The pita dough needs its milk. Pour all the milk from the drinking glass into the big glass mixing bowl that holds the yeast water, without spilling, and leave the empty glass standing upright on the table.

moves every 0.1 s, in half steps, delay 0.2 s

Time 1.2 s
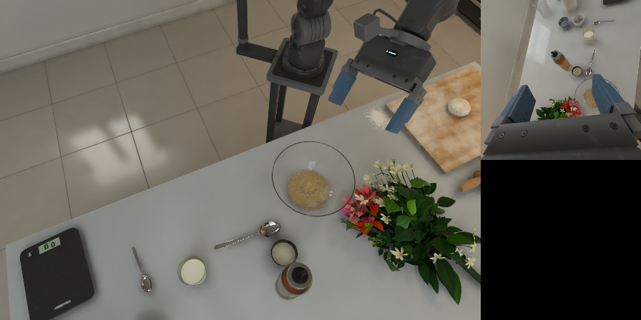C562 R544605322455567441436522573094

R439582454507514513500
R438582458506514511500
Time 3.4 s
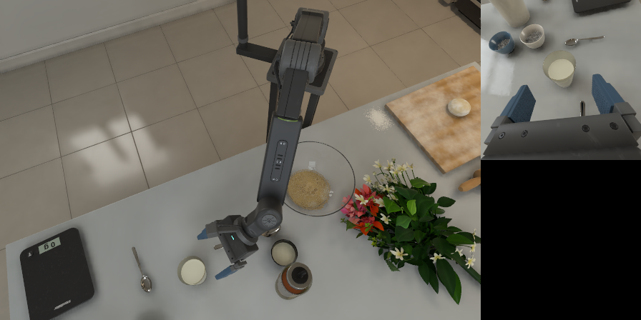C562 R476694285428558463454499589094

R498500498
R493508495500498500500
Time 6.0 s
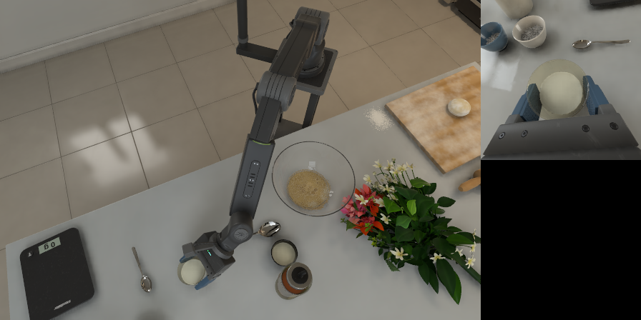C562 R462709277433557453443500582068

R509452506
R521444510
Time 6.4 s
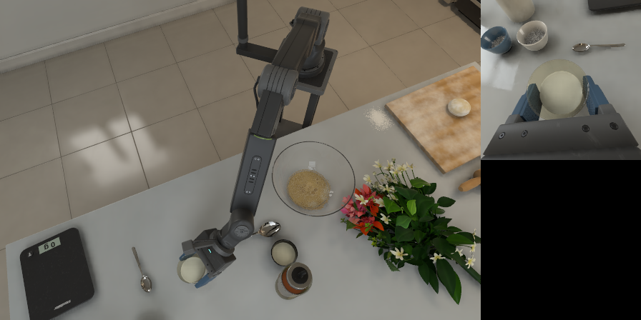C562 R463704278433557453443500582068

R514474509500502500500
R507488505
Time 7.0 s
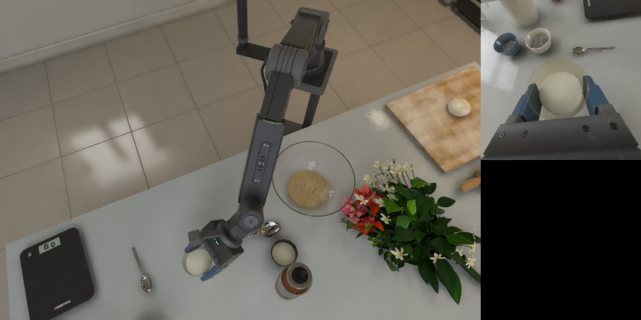C562 R468694281432558454444500583068

R507494505
R516490509500502500500
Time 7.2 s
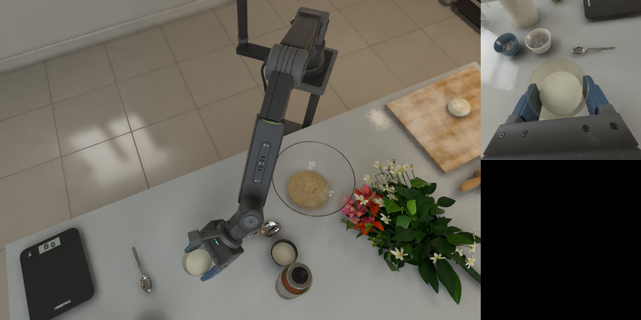C562 R468694281432558454444500583068

R534482517500504500500
R549476528500506502500
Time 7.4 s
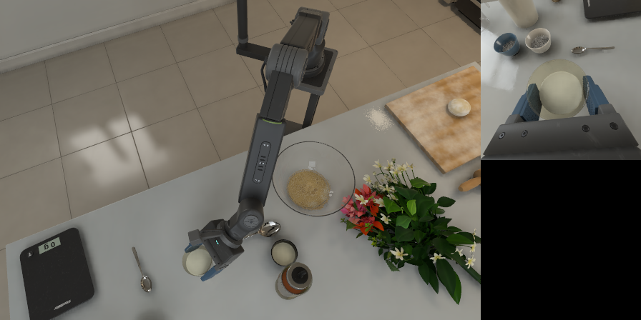C562 R468694281432558454444500583068

R564466542500506502500
R576460551500506500500
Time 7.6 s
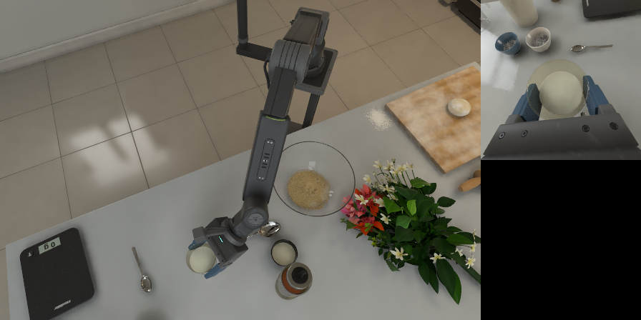C562 R472692283432558455445500584068

R584456558
R587458561500504500500
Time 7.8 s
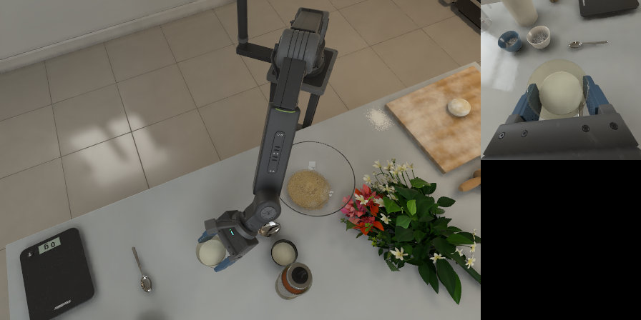C562 R478689287430557457447500585068

R585460564500504500500
R584460566
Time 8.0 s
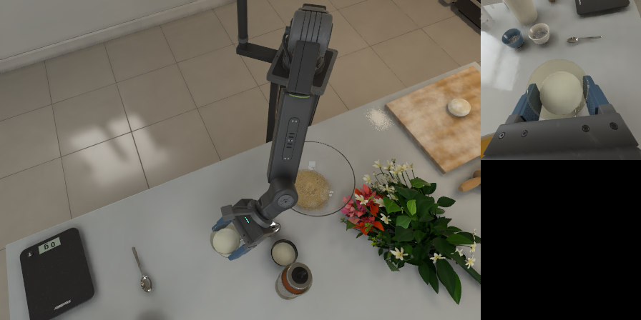C562 R487684293430557458448500586068

R581464571502500500500
R579470575506498499500
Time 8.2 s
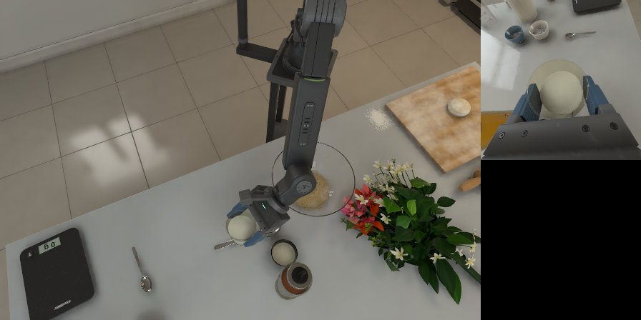C562 R494681298429557458449500586068

R578478579510494500500
R575484582515490501500
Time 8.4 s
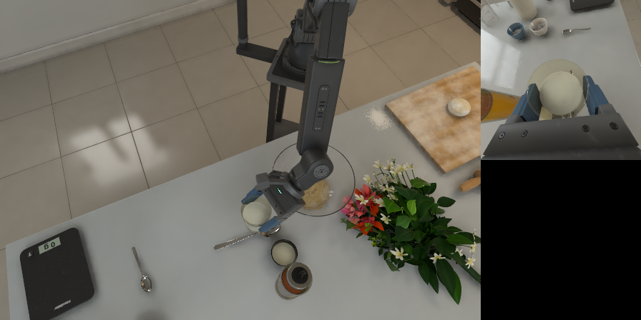C562 R505676307430558459449500586068

R572490587520486500500
R568496590527484500500
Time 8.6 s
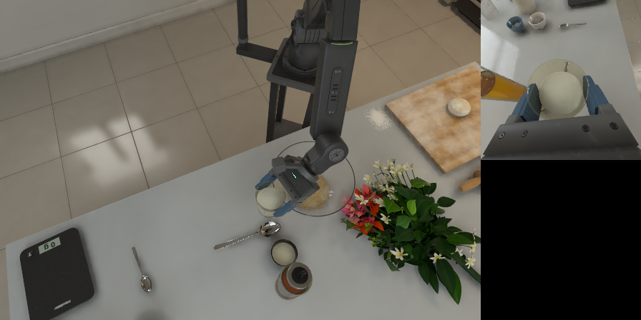C562 R513674315431559459448497585068

R561502587529480502500
R554506581529478502500
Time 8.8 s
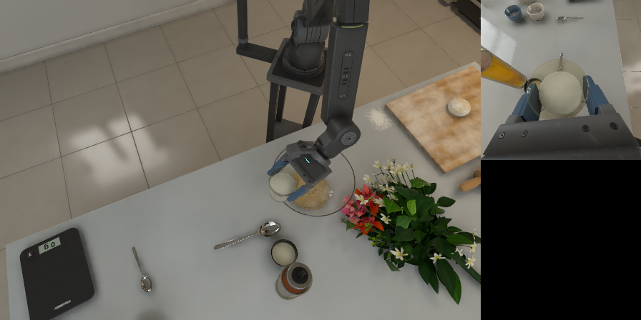C562 R521672325432562460443491582068

R541510567529478502500
R530512553528480504500
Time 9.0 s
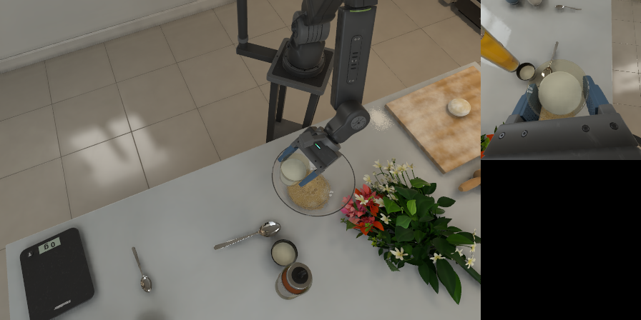C562 R526672332434565461439485578068

R519510541523482503500
R513506530517486503500
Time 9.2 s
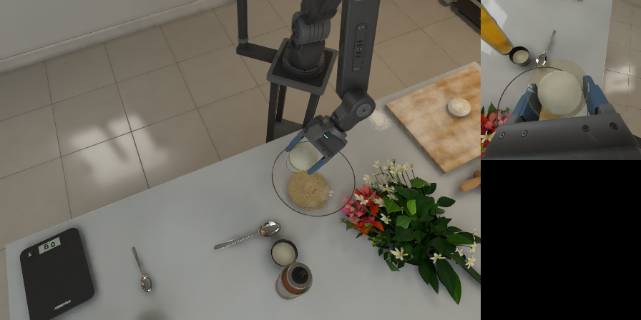C562 R533673341437569463432475569068

R508504519511492504500
R506504509507496503500
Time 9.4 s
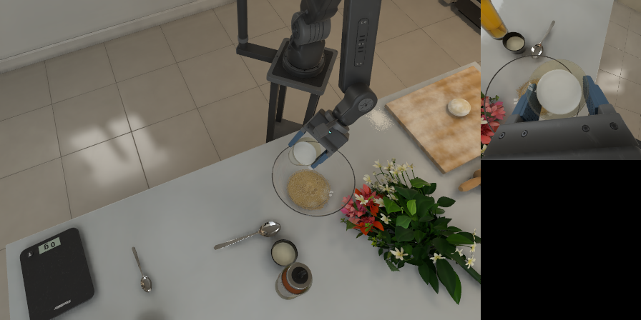C562 R535675346439571465428468562068

R503502503504498501500
hold
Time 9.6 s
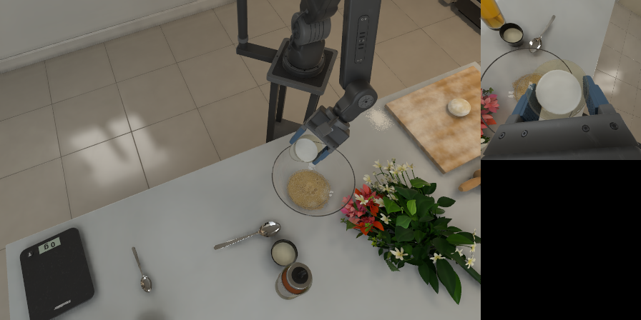C562 R536675348439572466426465558068

hold
hold
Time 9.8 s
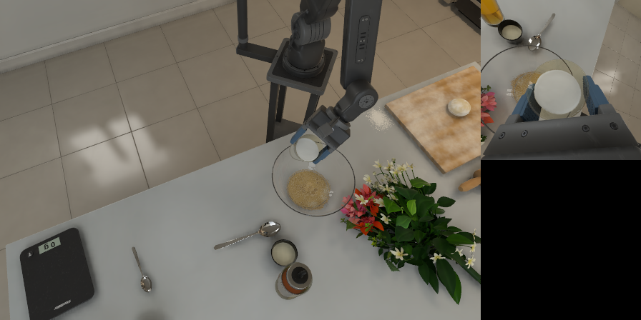C562 R536675348439572467426464556068

hold
hold
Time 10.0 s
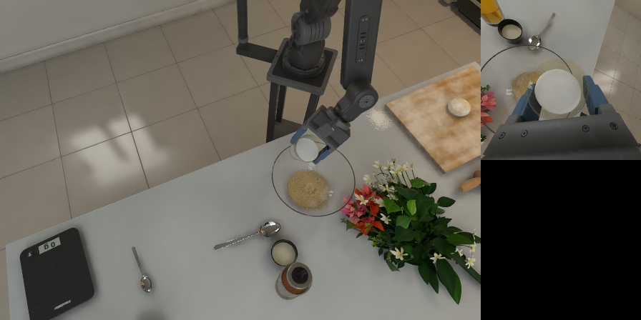C562 R536675348439572467426463556068

hold
hold
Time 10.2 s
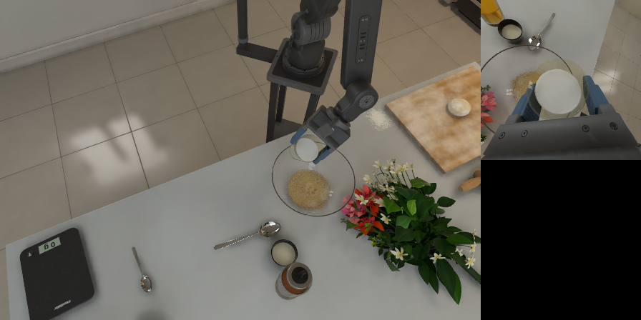C562 R536675348439572467426463556068

hold
hold
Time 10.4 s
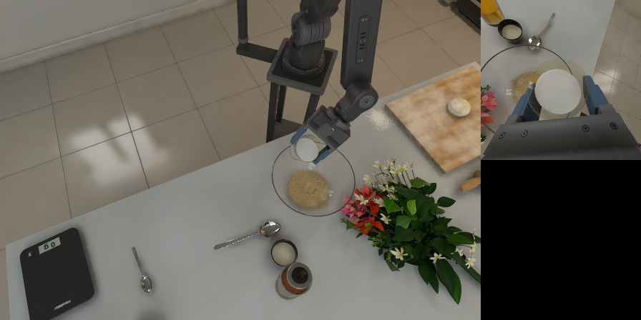C562 R536675348439572467426463556068

hold
hold
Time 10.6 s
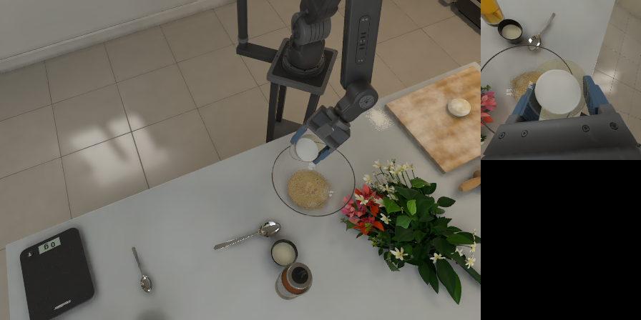C562 R536675348439572467426463556068

R500500502504496501500
R498502502507492503500
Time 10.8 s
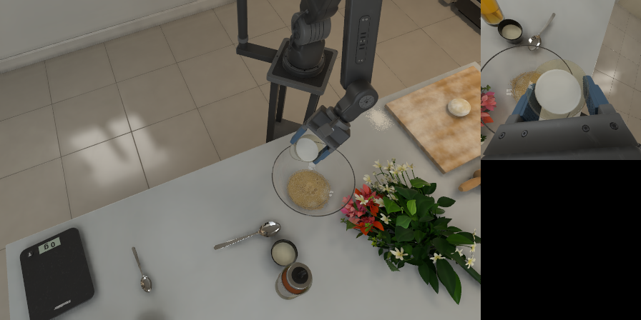C562 R536675348439572467426463556068

R497504503513488505500
R497504505520482506500
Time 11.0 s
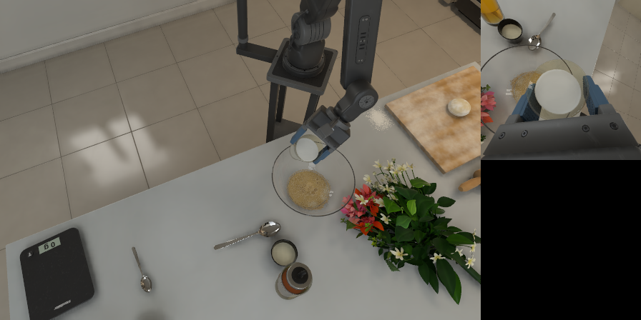C562 R536676348439572467425463555068

R497504507522478508500
R495506507524478509500
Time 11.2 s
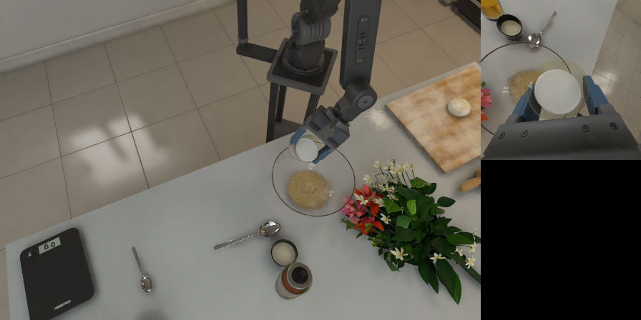C562 R536676349440573467424460552068

R493506506525478511500
R493504504523478513500
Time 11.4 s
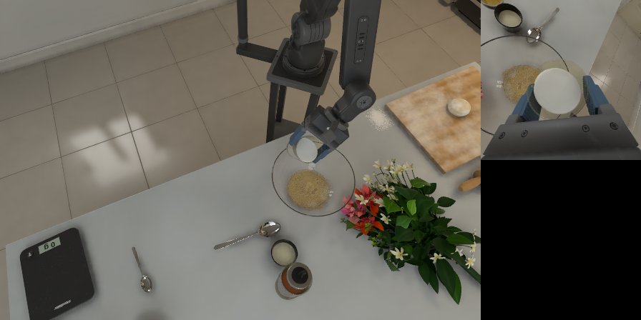C562 R535677349440574469421453540068

R492504502519478514500
R492504502519480512500
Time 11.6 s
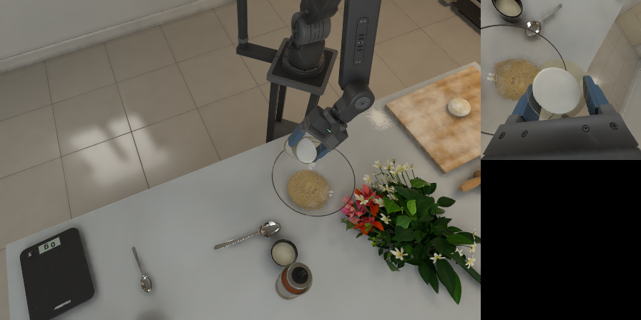C562 R535677350440574471420448532068

R493504504519482512500
R492506502519482514500
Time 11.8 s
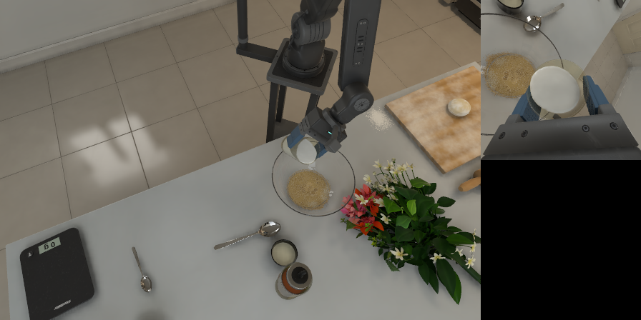C562 R534678350438573471421441518068

R494506501519482514500
R494506499517482515500
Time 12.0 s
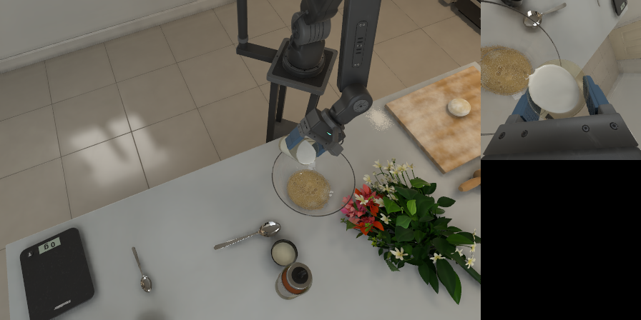C562 R533679350437573472423437508068

R494506499515484515500
R494506501516484517500
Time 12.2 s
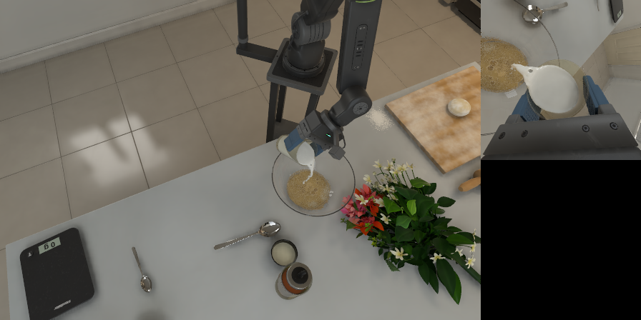C562 R532679351435571473426432498068

R496504499516484517500
R494506499516484517500
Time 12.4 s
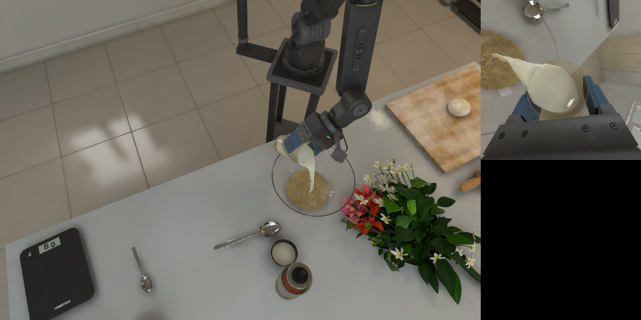C562 R531680351433569473431429490068

R495504497516484517500
R496504499516484519500
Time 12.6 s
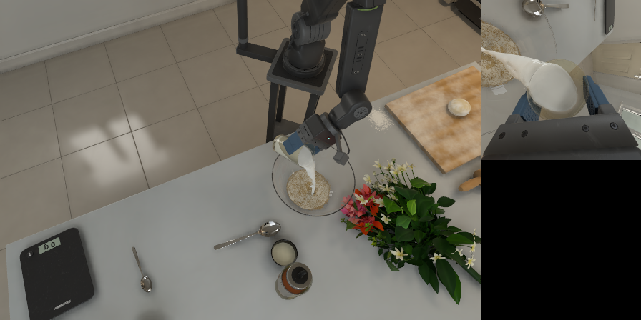C562 R531681350430566473436425481068

R495502497514484519500
R495500497514486519500
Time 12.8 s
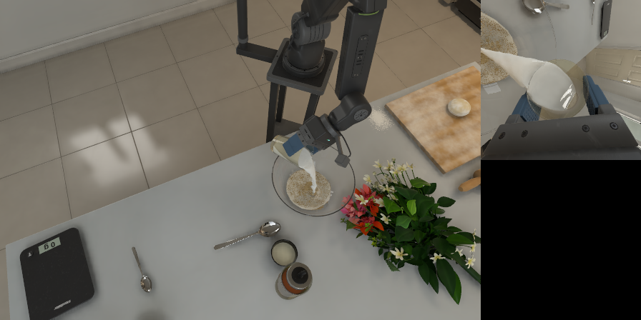C562 R530682350428563473442423473068

R497498497512486520500
R497498497512486520500
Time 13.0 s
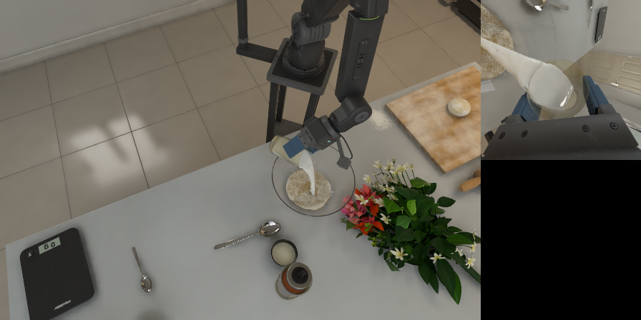C562 R530682350425560472450421465068

R497496495513486522500
R497494495513486522500
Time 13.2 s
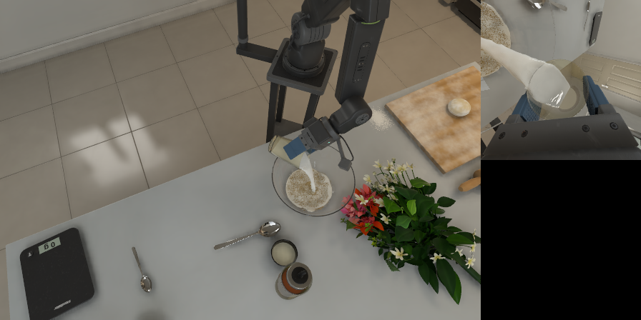C562 R529682349422555471458419459068

R497492495513484524500
R497490495514484528500
